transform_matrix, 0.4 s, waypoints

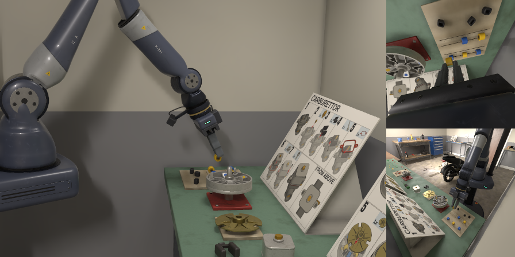R 546 -176 923, 39 -19 -90, 43 90 0, 14. Camera -357 -1246 1276, 59 78 -20, 80 -60 2
matrix: -0.813 0.431 0.390 0.546 0.388 0.902 -0.188 -0.176 -0.433 -0.001 -0.901 0.923; gripper: 0.014

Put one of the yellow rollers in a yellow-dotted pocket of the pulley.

matrix: -0.858 0.204 0.472 0.531 0.181 0.979 -0.092 -0.237 -0.480 0.006 -0.877 0.952; gripper: 0.008
